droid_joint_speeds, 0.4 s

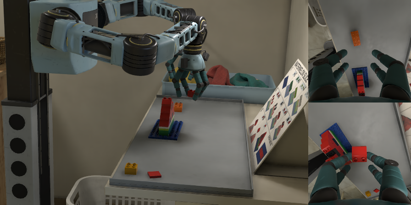R joints 78 21 -75 94 79 -101 101, 462 -36 156, 1 1 -100, 86 -51 0, 25, tips 18 -21 130, 19 20 131, -19 30 133, -19 -31 133. L joints 106 66 -106 120 -85 85 44, 411 250 156, 0 0 -100, 99 -17 0, 55, tips 19 35 131, 19 -36 131, -19 -35 131, -19 36 131. Torso joints 682. Base. Camera 552 -1675 559, -12 96 -26, 99 13 3

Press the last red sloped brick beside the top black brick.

[-0.05, -0.10, -0.06, 0.33, 0.01, -0.02, -0.29, 0.91, 0.000, 0.000, 0.000, 0.000, 0.000, 0.000, 0.000, 0.000, 0.000, 0.000, 0.000, 0.000, 0.00, 0.00, 0.00, 0.00, 0.00, 0.00, 0.00, 0.51, 0.000, 0.000, 0.000, 0.000, 0.000, 0.000, 0.000, 0.000, 0.000, 0.000, 0.000, 0.000, 0.000, 0.000, 0.000, 0.000]
